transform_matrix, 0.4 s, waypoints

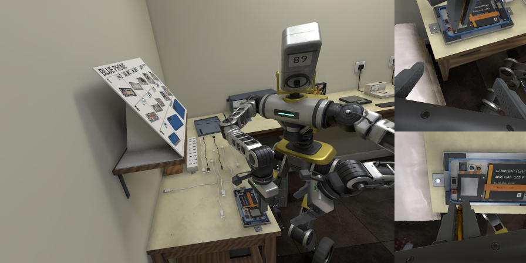R 471 117 59, 1 0 -100, -39 -92 -1, 9. L 410 206 67, 24 -56 -79, -92 -39 0, 110. Base. Camera 899 425 612, -51 -75 -41, -77 62 -17
right matrix: 0.923 -0.386 0.007 0.471 -0.386 -0.923 0.003 0.117 0.005 -0.005 -1.000 0.059; gripper: 0.009
left matrix: 0.311 -0.920 0.237 0.410 -0.730 -0.391 -0.560 0.206 0.608 0.001 -0.794 0.067; gripper: 0.110
base: 0.000 0.000 0.000

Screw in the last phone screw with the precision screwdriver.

right matrix: 0.767 -0.642 0.009 0.471 -0.642 -0.767 0.000 0.117 0.007 -0.006 -1.000 0.055; gripper: 0.000
left matrix: 0.311 -0.920 0.238 0.410 -0.730 -0.391 -0.560 0.206 0.609 0.001 -0.793 0.068
